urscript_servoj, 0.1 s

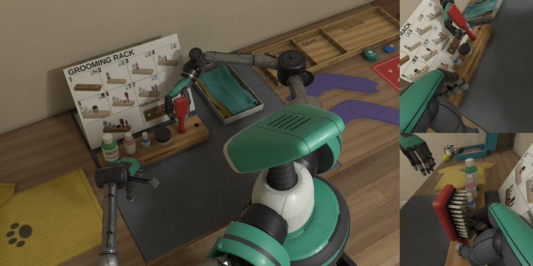R joints 105 65 -101 81 151 -72 -30, 503 -235 115, -52 50 -70, 68 73 2, 15, tips 16 33 124, 21 64 125, 5 61 125, -12 58 121, -28 60 109. L joints 116 60 -94 116 109 -59 -16, 467 99 163, 0 0 -100, -34 94 0, 75, tips 15 -2 124, 21 -92 126, 4 -92 126, -13 -92 122, -28 -94 107. Torso joints 177. Base. Camera -15 642 1272, 29 -57 -77, -88 -48 3
servoj([1.8252, 1.1371, -1.7686, 1.4121, 2.6274, -1.2616, -0.5297]) # right
rq_move(216) # right
set_thumb([0.016, 0.033, 0.124]) # right
set_index([0.021, 0.064, 0.125]) # right
set_middle([0.005, 0.061, 0.125]) # right
set_ring([-0.012, 0.058, 0.121]) # right
set_little([-0.028, 0.060, 0.109]) # right
servoj([2.0240, 1.0401, -1.6329, 2.0193, 1.9104, -1.0223, -0.2824]) # left
rq_move(55) # left
set_thumb([0.015, -0.002, 0.124]) # left
set_index([0.021, -0.092, 0.126]) # left
set_middle([0.004, -0.092, 0.126]) # left
set_ring([-0.013, -0.092, 0.122]) # left
set_little([-0.028, -0.094, 0.107]) # left
set_torso([0.177])
set_base([0.000, 0.000, 0.0000])

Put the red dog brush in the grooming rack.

servoj([1.8135, 1.1376, -1.7682, 1.4144, 2.6265, -1.2535, -0.5386]) # right
rq_move(254) # right
set_thumb([0.017, 0.057, 0.115]) # right
set_index([0.020, 0.049, 0.120]) # right
set_middle([0.005, 0.052, 0.120]) # right
set_ring([-0.013, -0.093, 0.122]) # left
set_little([-0.028, -0.094, 0.108]) # left
